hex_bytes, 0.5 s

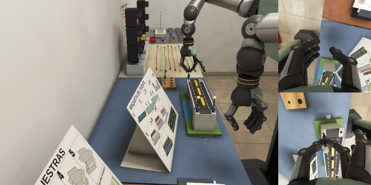R 273 461 1271, 7 100 0, 99 -7 -8, 1, tips 0 -9 145, 23 84 142, 0 9 146, -23 84 141. L 328 433 641, 6 100 0, -100 6 -2, 25, tips 0 22 145, 23 -21 147, 0 -21 147, -23 -21 147. Base. Camera 636, -1 43 90, 100 3 0

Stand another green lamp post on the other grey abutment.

7FD7F983F800800800FFC800800800800800800800800800800800800800800800800800800CB7800800800800800800800800800800800800800800800
